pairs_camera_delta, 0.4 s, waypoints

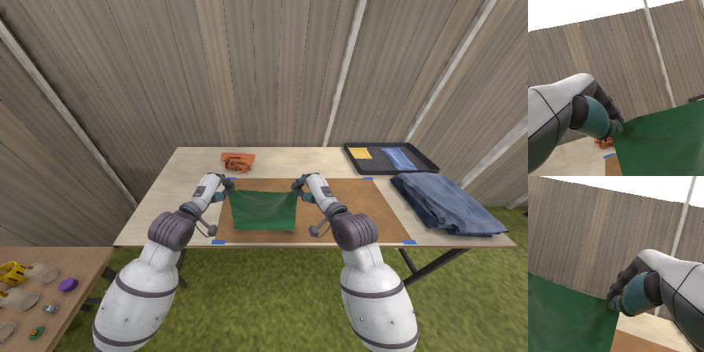R 125 49 660, -39 10 91, 0 -99 11, 0, tips 21 53 153, 33 64 155, 6 63 154. L -130 48 661, 39 10 92, 0 99 -11, 0, tips 21 -53 153, 30 -66 156, 6 -63 155. Base. Head 0 42. Camera 1551, 0 -74 -67

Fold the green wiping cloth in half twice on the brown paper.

R: position x=+0 y=-6 z=+46 rotation rx=+0.1 ry=+0.0 rz=+0.1 thumb thumb_x=+4 thumb_y=+27 thumb_z=-12 index index_x=-4 index_y=-17 index_z=-8 middle middle_x=+1 middle_y=-7 middle_z=-4 | L: position x=+0 y=-6 z=+45 rotation rx=+0.1 ry=-0.1 rz=+0.0 thumb thumb_x=+3 thumb_y=-26 thumb_z=-11 index index_x=-1 index_y=+20 index_z=-8 middle middle_x=+0 middle_y=+8 middle_z=-4 | base forward=+1 left=+0 turn_left=+0.0 | head pan=+0.0 tilt=-0.1
